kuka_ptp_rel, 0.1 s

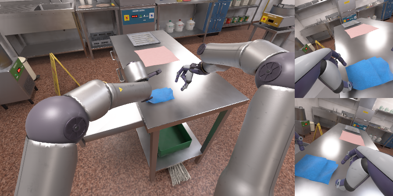R joints 15 20 89 8 30 -13, 561 -399 975, 7 32 -94, 99 -16 2, 28, tips 17 16 137, 26 86 138, 6 36 99, -11 31 88. L joints -45 53 82 -60 35 98, 581 -202 963, 2 -31 -95, -99 -10 1, 29, tips 17 -16 137, 26 -86 138, 5 -36 99, -11 -31 88. Camera 48 -28 1449, 68 -24 -69, -34 -94 0

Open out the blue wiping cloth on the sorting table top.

R: PTP_REL {A1 -0.54, A2 0.29, A3 0.81, A4 -0.55, A5 -1.37, A6 2.68}
R: GRIP(27.9)
R: SET_thumb({thumb_x -0.1, thumb_y 1.0, thumb_z 0.0})
R: SET_index({index_x -0.1, index_y -1.2, index_z 0.0})
L: PTP_REL {A1 0.22, A2 0.95, A3 -1.40, A4 1.08, A5 -0.57, A6 -0.55}
L: GRIP(26.9)
L: SET_thumb({thumb_x 0.1, thumb_y -2.3, thumb_z 0.0})
L: SET_index({index_x 0.2, index_y 2.0, index_z 0.2})
